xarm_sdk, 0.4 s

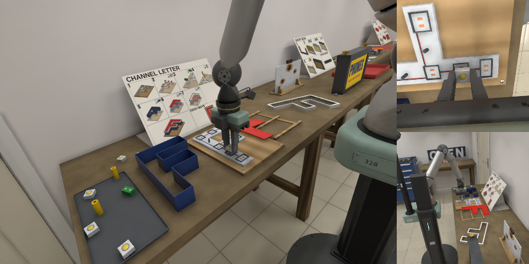R 234 -337 827, 0 0 -100, 0 100 0, 23. Camera 608 33 1148, -51 -73 -44, -78 62 -12
arm.set_servo_cartesian([234.3, -337.5, 827.1, -179.8, -0.1, 180.0])
arm.set_gripper_position(178)

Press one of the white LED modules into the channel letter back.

arm.set_servo_cartesian([234.3, -338.3, 824.4, -179.8, -0.1, 179.9])
arm.set_gripper_position(116)
